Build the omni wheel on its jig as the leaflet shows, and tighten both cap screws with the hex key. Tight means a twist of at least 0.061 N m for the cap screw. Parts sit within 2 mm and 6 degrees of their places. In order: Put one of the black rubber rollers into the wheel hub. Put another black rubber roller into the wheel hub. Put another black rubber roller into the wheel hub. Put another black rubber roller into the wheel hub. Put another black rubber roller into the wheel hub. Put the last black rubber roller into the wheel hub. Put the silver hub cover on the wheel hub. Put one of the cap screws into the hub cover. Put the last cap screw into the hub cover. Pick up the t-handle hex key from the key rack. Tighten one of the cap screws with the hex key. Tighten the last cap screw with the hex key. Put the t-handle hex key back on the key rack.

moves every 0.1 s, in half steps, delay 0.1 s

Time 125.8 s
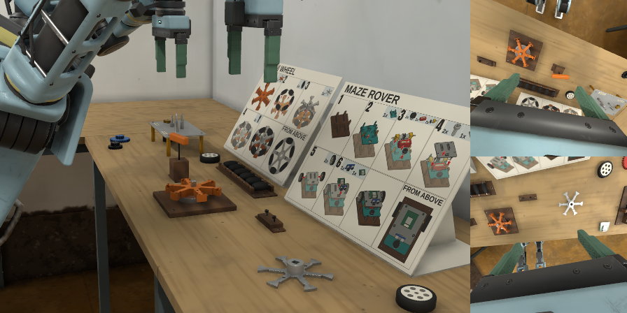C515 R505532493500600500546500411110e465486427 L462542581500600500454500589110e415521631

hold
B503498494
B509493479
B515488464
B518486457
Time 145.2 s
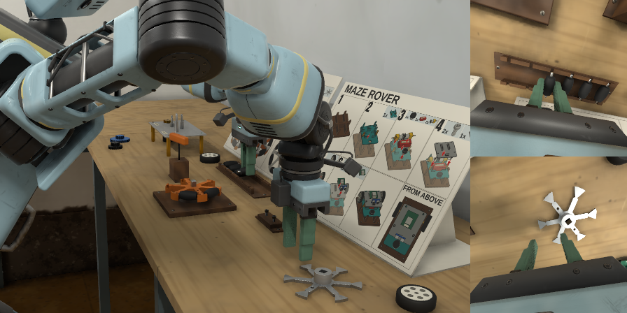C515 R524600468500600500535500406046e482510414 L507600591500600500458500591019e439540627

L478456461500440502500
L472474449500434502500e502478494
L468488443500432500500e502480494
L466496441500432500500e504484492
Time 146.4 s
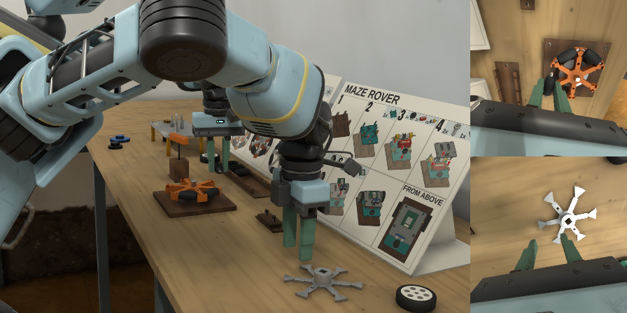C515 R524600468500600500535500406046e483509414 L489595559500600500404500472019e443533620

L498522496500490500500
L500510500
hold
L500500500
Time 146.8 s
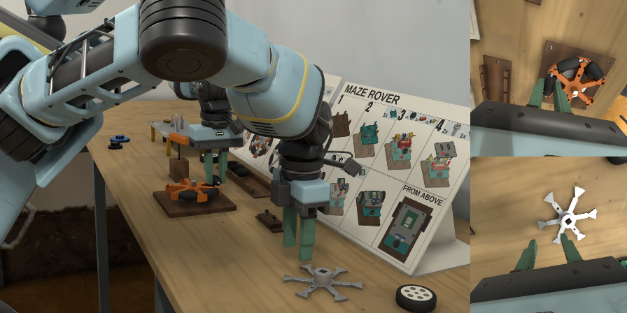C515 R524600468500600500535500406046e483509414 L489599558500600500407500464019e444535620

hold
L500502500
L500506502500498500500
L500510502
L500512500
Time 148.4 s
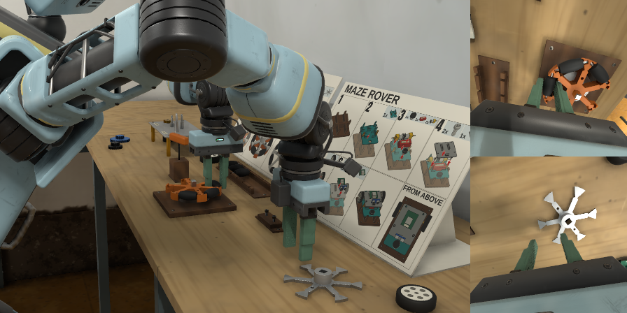C515 R524600468500600500535500406046e483509414 L489602558500600500407500463026e444536620

L500496500
L500486500
L500470504500504500500
L502458510500512500500
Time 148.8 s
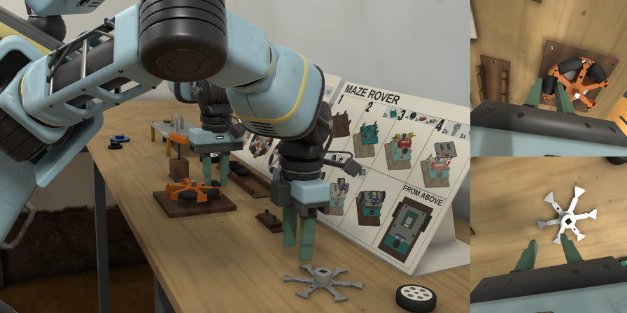C515 R524600468500600500535500406046e483509414 L489599558500600500406500465026e444535620

L507462524500526500500
L516476541500544500500
L522490555500556500500
L524498561500560500500
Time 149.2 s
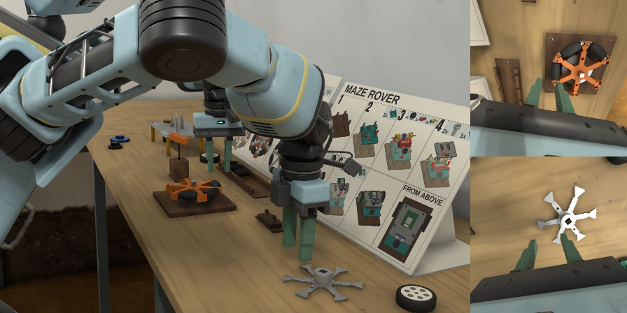C515 R524600468500600500535500406046e483509414 L492593566500600500400500493026e441533624

L525502565500562500500
L523502565500564500500
L522500563500564500504e485502519
L522500563500562500500e487502517
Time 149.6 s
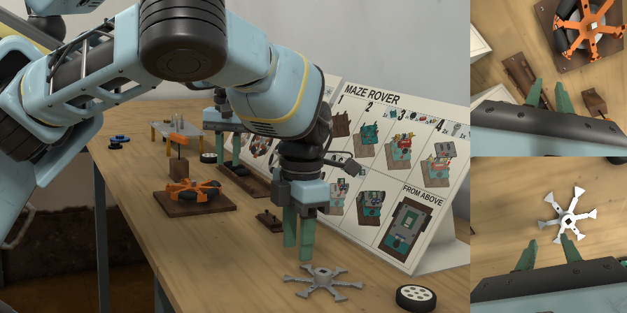C515 R524600468500600500535500406046e483509414 L497594582500600499410500544030e437535629

L524500563500562500500e487504515
L522500563502564500500
L524502561502564498500
L520514559500562500500
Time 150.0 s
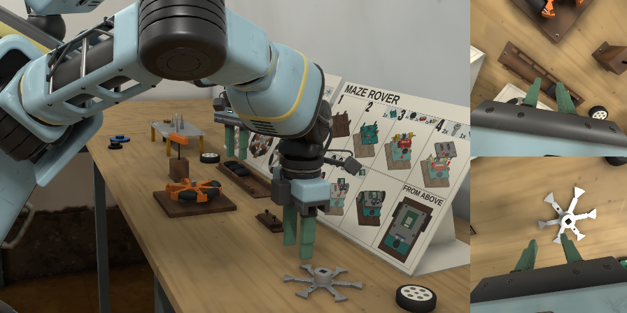C515 R524600468500600500535500406046e483509414 L501594594500600500436500577030e434536632

L518516547500554500500
L511530530500544500500
L505534514500530500500
L502526506
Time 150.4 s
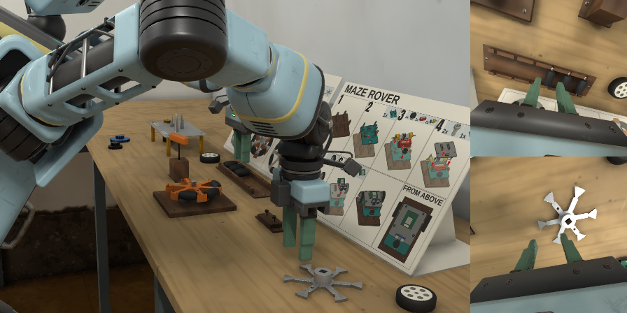C515 R524600468500600500535500406046e483509414 L504600601500600499464501593030e434540633

L500512500
hold
hold
hold
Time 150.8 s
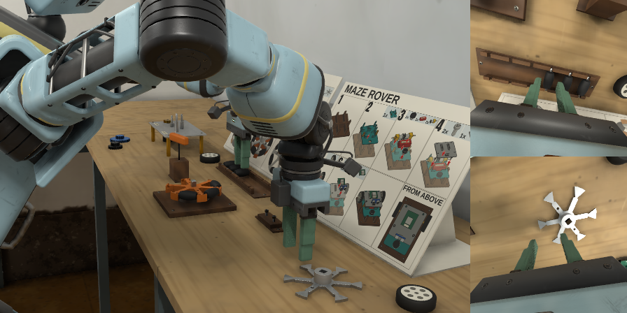C515 R524600468500600500535500406046e483509414 L504601601500600499465500594030e434541633

L500512500500502500500
L500524500
L500528500
L502522500
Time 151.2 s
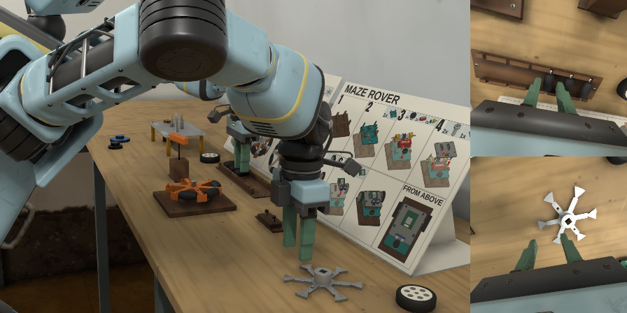C515 R524600468500600500535500406046e483509414 L504605601500600499466500594030e434543632

L502514500
L500508500
L500504500
hold
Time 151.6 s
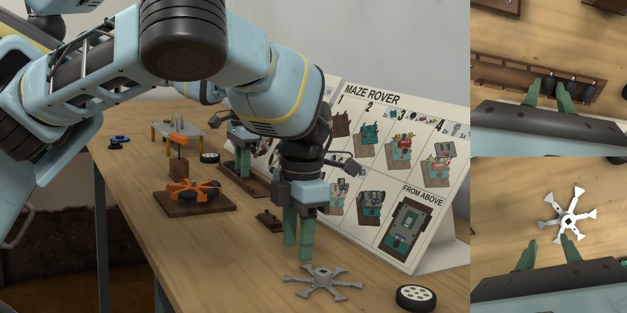C515 R524600468500600500535500406046e483509414 L504607601500600499465500594030e434544632

hold
L500498500500500500484
hold
L500500500
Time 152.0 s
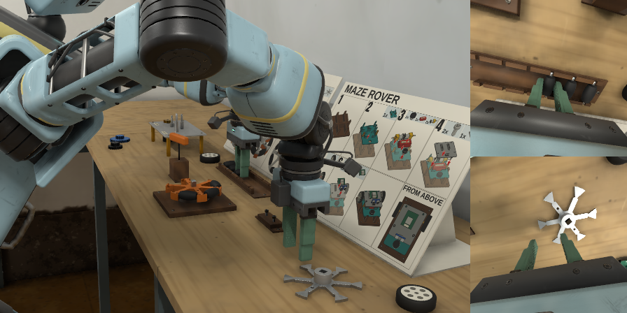C515 R524600468500600500535500406046e483509414 L504607601500600499466500594020e434544632

hold
L500498500
L500488500
L500474500
L496454496500504500500
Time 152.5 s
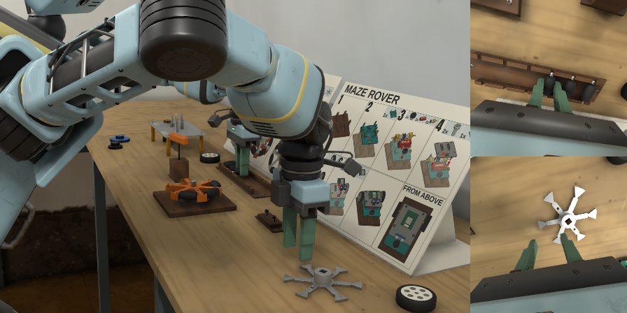C515 R524600468500600500535500406046e483509414 L504603601500600499466501594019e434543632

L490438488500510500500
L477440469500518500500
L462456449500524500500e494470504
L449476432500528500500
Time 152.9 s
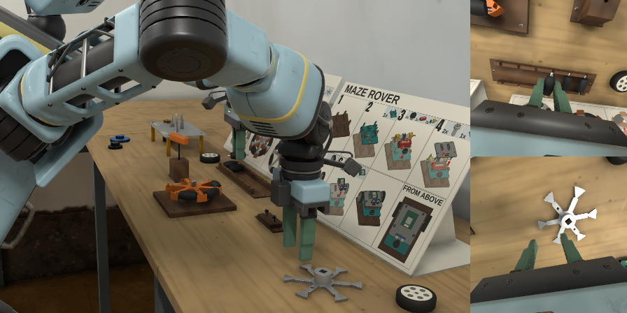C515 R524600468500600500535500406046e483509414 L500593594500600499477501597019e433537633

L441492420500530500500
L437498414500532500500
L437502414500532502500
L443504422500528502500
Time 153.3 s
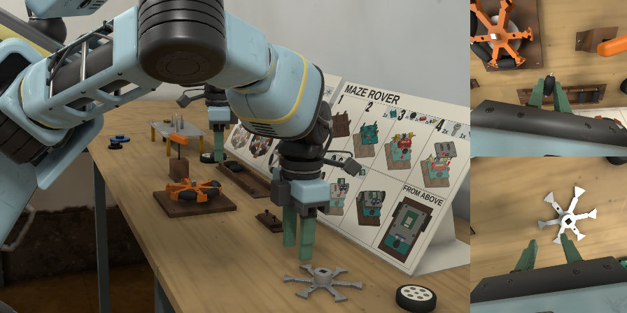C515 R524600468500600500535500407046e482509414 L486592577501600500500500600019e433535633

L451508432500524502500
L468522453498518500500e513504485
L483534475498514500500
L494532490
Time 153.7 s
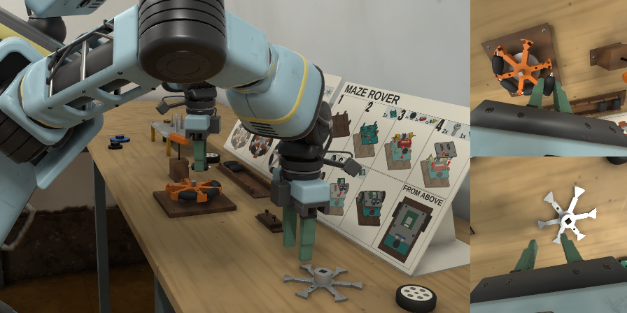C515 R524600468500600500535500406046e483509414 L479596566500600500515500599019e436536630

L498524496
hold
L500502500
hold
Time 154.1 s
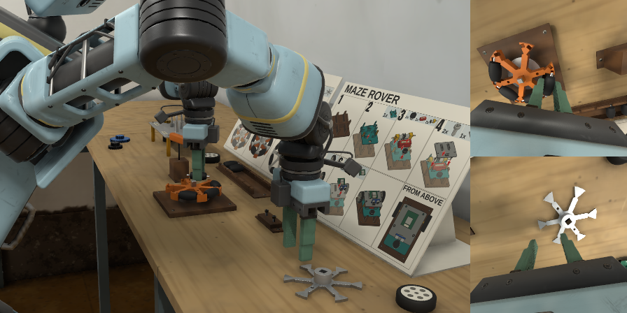C515 R524600468500600500535500406046e483509414 L479599566500600499516501599019e436538630

hold
L500506502
L500510502
L500514502
L500512500
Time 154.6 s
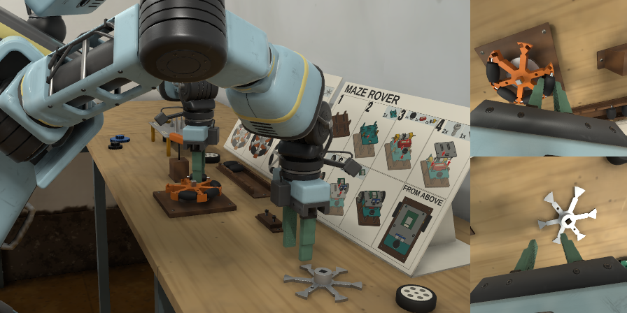C515 R524600468500600500535500406046e483509414 L479601566500600500516500599019e436539630

L500508500
L500504500
hold
hold
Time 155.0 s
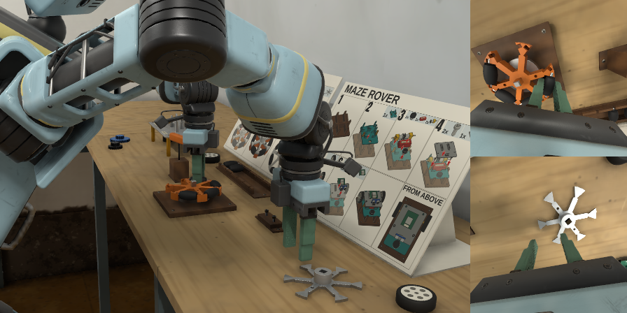C515 R524600468500600500535500406046e483509414 L479602566500600499516501599019e436540630

hold
L500500500500500500515
L500500500500500500507
hold
hold
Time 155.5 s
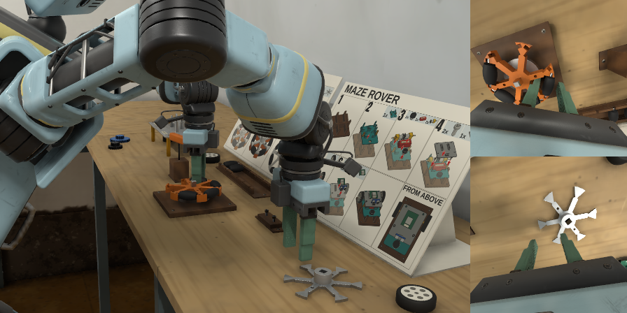C515 R524600468500600500535500406046e483509414 L479602566500600499516501599026e436540630

L500496500
L500486500
L500472504
L502460508500498500500
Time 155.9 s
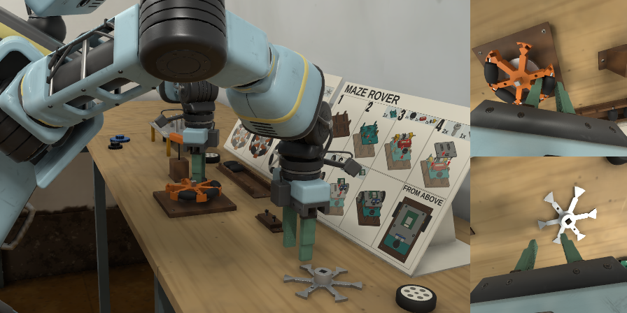C515 R524600468500600500535500406046e483509414 L479600566500600499516501599026e436538631

L511464522500492500500
L522476541500486500500
L530490563500480500500
L537498579500476500500
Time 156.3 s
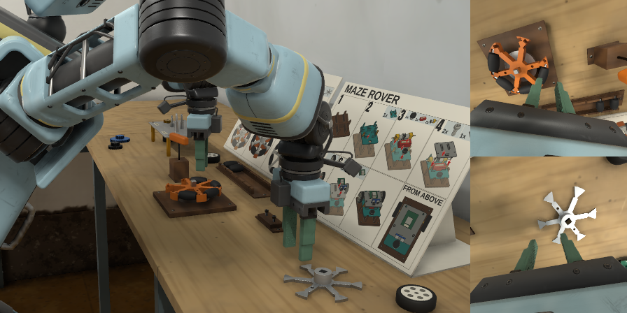C515 R524600468500600500535500406046e483509414 L482594573500600499509501600026e432536634

L543500588500472500504e477498521
L546500590500472500500
L547500588502472500500
L545502588502472500500
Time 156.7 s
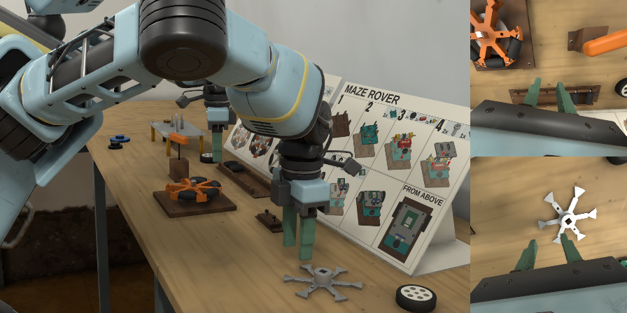C515 R524600468500600500535500406046e483509414 L492594594500600499486501599030e428537637

L543502580500474500500
L535508569500476500500
L524520549502482500500
L515532529502488500500
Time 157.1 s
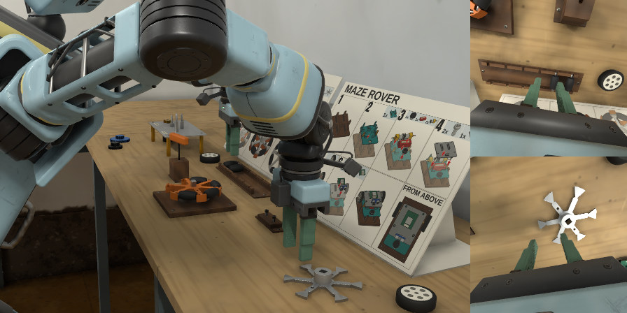C515 R524600468500600500535500406046e483509414 L500596609500600500469500595030e428538637

L507534514500492498500
L502524504500496498500
L500514500
hold
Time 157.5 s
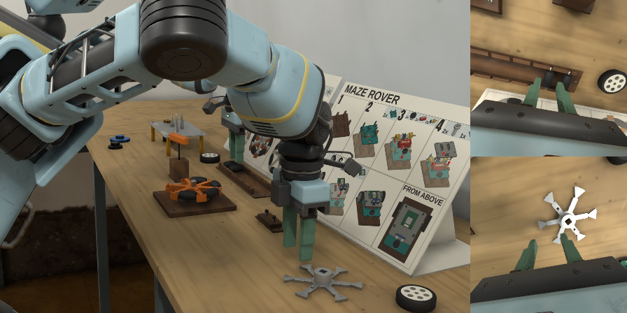C515 R524600468500600500535500406046e483509414 L501601610500600499465501594030e428541638

hold
hold
L500510500
L500522500
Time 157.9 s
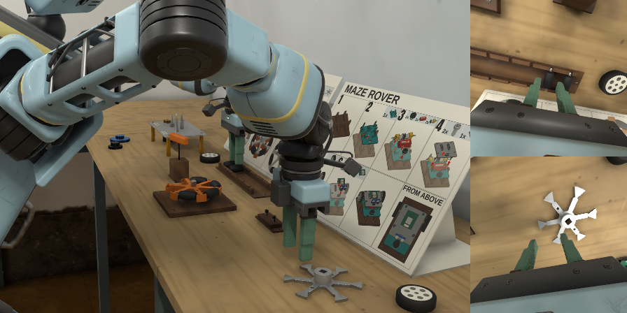C515 R524600468500600500535500406046e483509414 L501602610500600500465500594030e428542638

L500526500
L500522500
L500516500
L500508500
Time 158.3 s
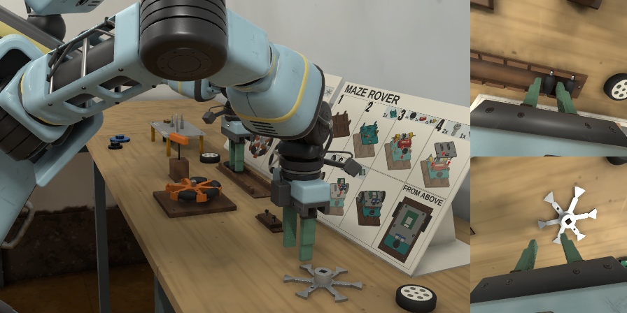C515 R524600468500600500535500406046e483509414 L501607610500600500465500594030e429544637

L500502500
L500500500500500500484
L500500500
hold
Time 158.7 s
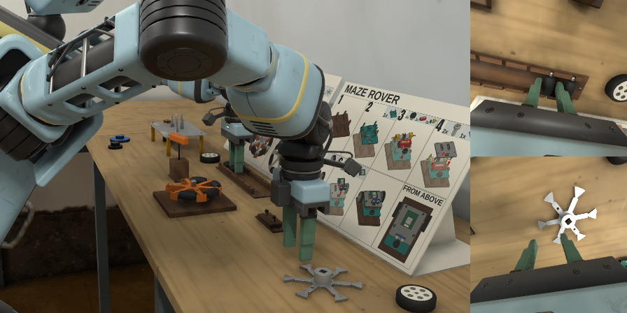C515 R524600468500600500535500406046e483509414 L501607610500600500465500594020e429544637

hold
L500498500
L500488500
L498474500500498500500
L496452494500494500500e498470502
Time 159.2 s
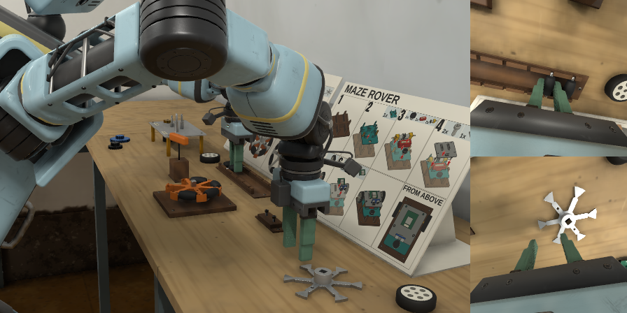C515 R524600468500600500535500406046e483509414 L501604610500600500465500594019e428543638

L489436484500490500500
L475440463500486500500
L458456442500482502500
L445480424500478502500
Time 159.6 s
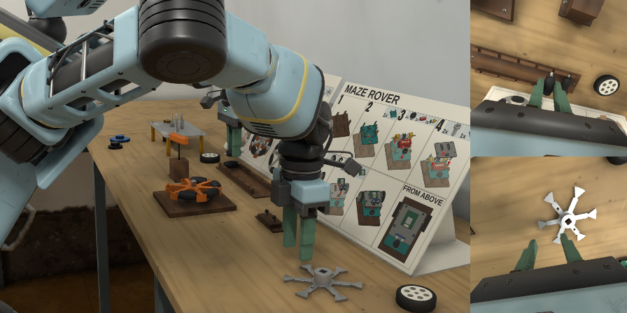C515 R524600468500600500535500407046e482509414 L497594605501600500457500590019e427536639

L439492412500474500500
L434500408498474500500
L434500406498474502500e510488492
L436500406498474502500
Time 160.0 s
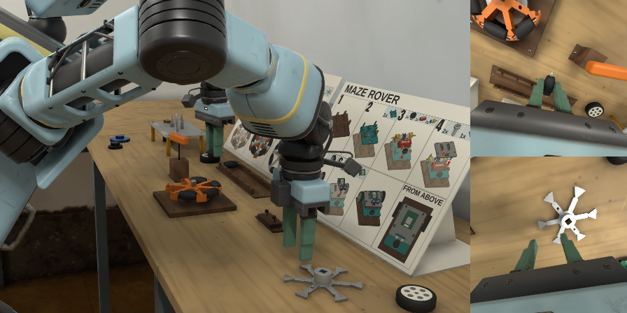C515 R524600468500600500535500406046e482509414 L483592586501600500441500581019e427534638

L438502406500474500500
L441504414500476500500
L447508428498478502500
L464522449498482502500
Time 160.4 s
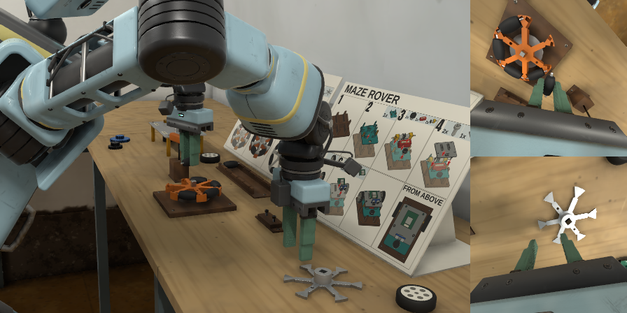C515 R524600468500600500535500406046e482510414 L470592567501600500427500569019e432533633

L481534469498488500500
L491534486500494500500
L498522498e504504496
L500510500
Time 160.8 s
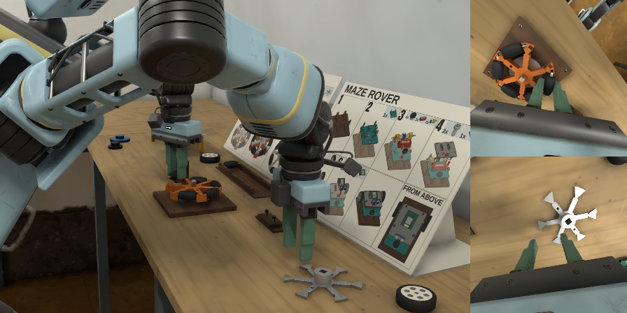C515 R524600468500600500535500406046e482509414 L466599561500600500422500563019e435536631

hold
hold
hold
hold
hold
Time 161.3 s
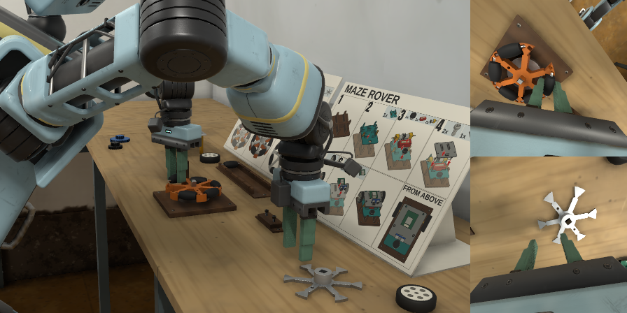C515 R524600468500600500535500406046e483509414 L467599561500600500422500563019e435535631

L500506502500502500500
L500512504
L500514502500502500500
L500512500
L500508500
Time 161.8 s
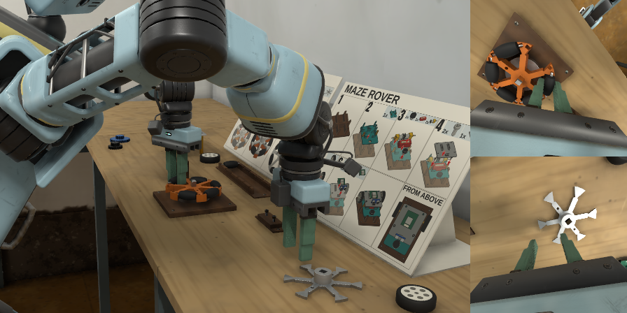C515 R524600468500600500535500406046e483509414 L467601562500600500423500564019e435537631

L500504500
hold
hold
L500500500500500500514
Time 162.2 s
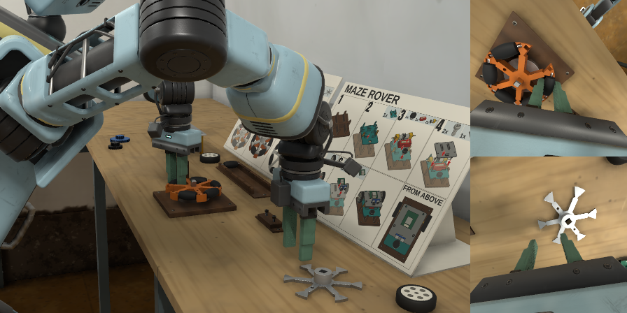C515 R524600468500600500535500406046e483509414 L467602562500600500423500564019e435537631

L500500500500500500507
hold
hold
L500498500
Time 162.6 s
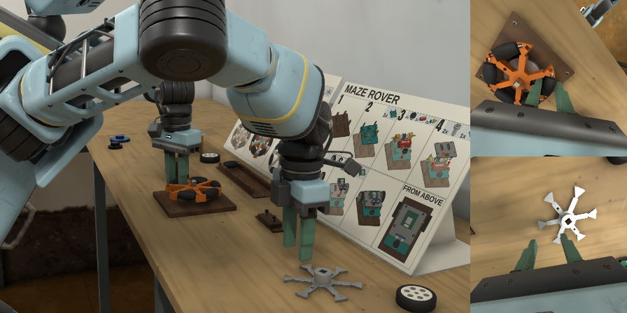C515 R524600468500600500535500406046e483509414 L467602562500600500423500564026e435537631

L500488500
L500474502
L502452506500504500500
L509436516500508500500
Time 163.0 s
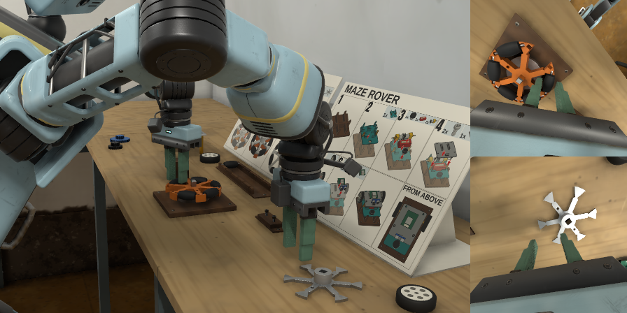C515 R524600468500600500535500406046e483509414 L467596562500600500424500565026e434534632

L519438535500512500500
L530452559500516500500
L541474580500520500500
L548492594500520500500e465502529
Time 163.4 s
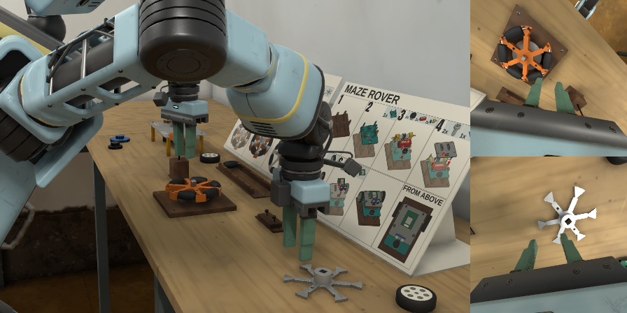C515 R524600468500600500535500406046e483509414 L473586574500600500432501573026e428531637

L552500598500520500500
L554502598500522500504
L554504596500522500500
L554500598502522500500
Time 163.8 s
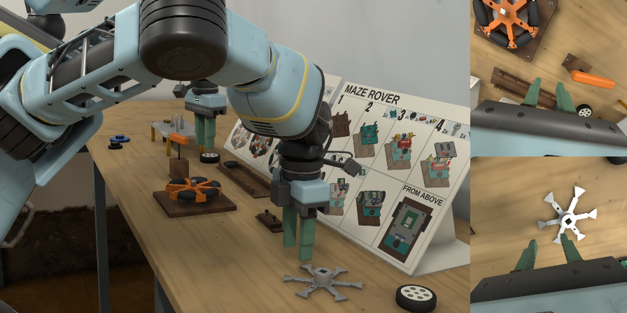C515 R524600468500600500535500406046e483508414 L484586595500600499444501583030e422533642

L552502596502520500500
L550510592500520500500
L541528580500520498500
L532546561502518498500
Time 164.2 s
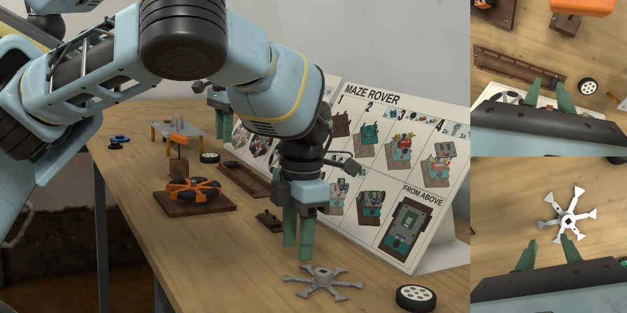C515 R524600468500600500535500406046e483508414 L494589615500600499457501590030e422536642

L519558535502514500500
L511556516502512500500
L504542504
L500524500e498502502
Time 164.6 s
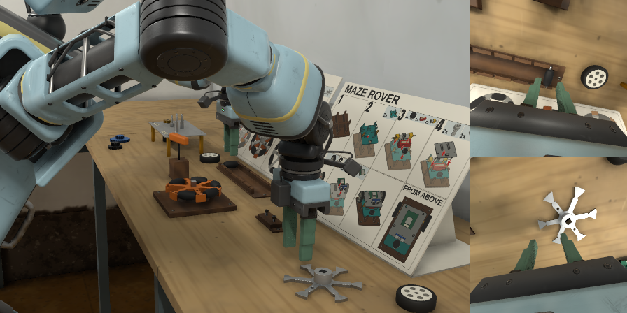C515 R524600468500600500535500406046e483508414 L497600620499600500465500594030e423541641

hold
hold
hold
hold
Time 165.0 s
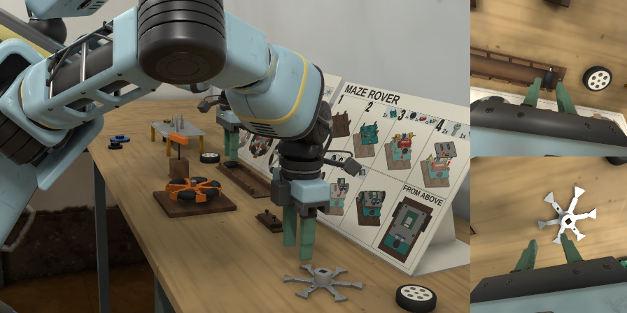C515 R524600468500600500535500407046e482509414 L497601620500600500465500594030e423541642

L500502500
hold
L500508500
L500518500
L500526498
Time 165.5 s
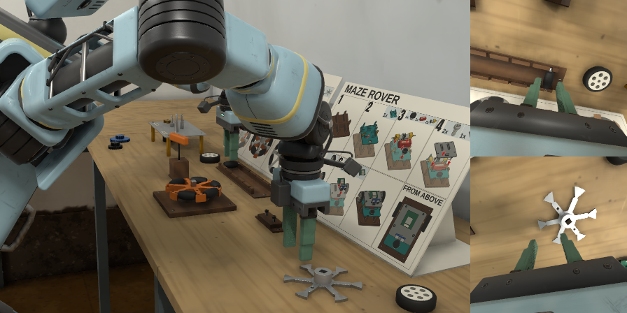C515 R524600468500600500535500406046e482510414 L497602620500600500465500594030e423542642

L502526498
L500520500
L500512500
L500504500500500500484
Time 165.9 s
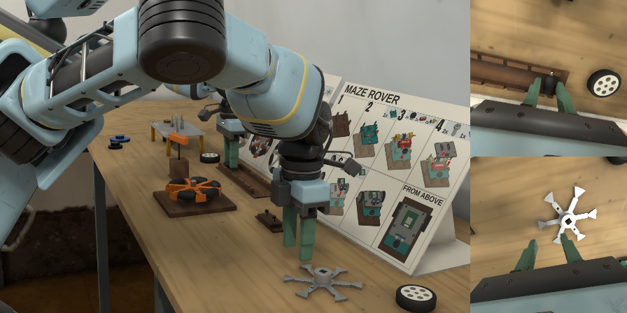C515 R524600468500600500535500406046e482510414 L497607619500600500465500594030e424544641

hold
L500500500
hold
L500494500
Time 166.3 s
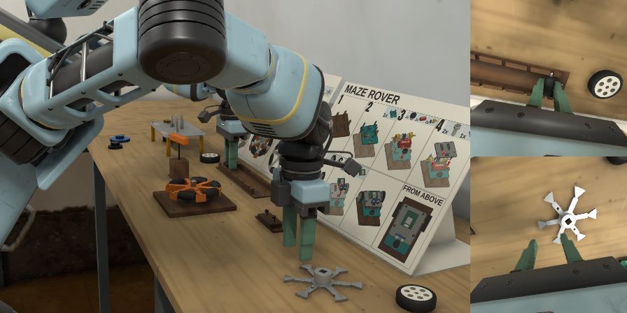C515 R524600468500600500535500406046e482510414 L497607619500600500465500594019e424544641

L500484500
L498464498500494498500
L496444492500486500500
L489438476500476500500
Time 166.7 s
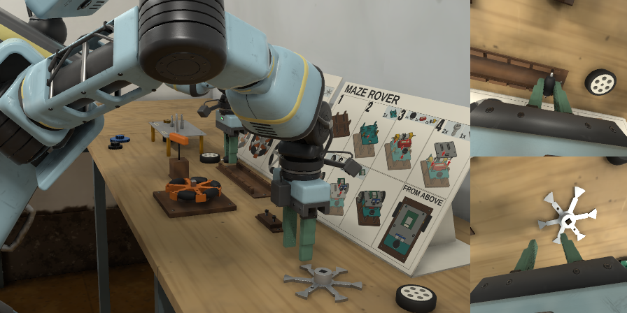C515 R524600468500600500535500406046e482510414 L497600619500600500460500592019e423541642

L480444455500464500500
L469462433500454500500
L461484415498448502500
L456498406498444502500e506486494
